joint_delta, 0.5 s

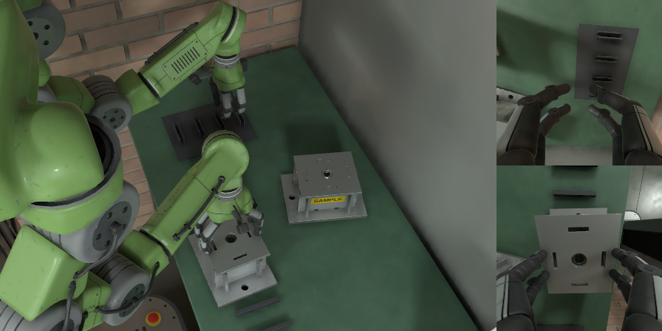R joints -32 -50 85 63 133 124 -12, 339 -49 116, -1 -7 -100, -100 -1 1, 95, tips 19 -55 147, 18 56 147, -18 56 147, -18 -57 147. L joints 10 -16 57 70 122 145 23, 463 269 145, -1 0 -100, -1 100 0, 26, tips 18 21 146, 18 -21 147, -18 -21 147, -18 21 146. Torso joints 801. Base. Camera 109 -658 1223, 24 55 -80, 92 -40 1

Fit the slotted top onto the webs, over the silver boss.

R498492497511506496506485t500527498i500459496m500459496r500542496 L500498501501500500500500t500500500i500499500m500500500r500500500 B500500500
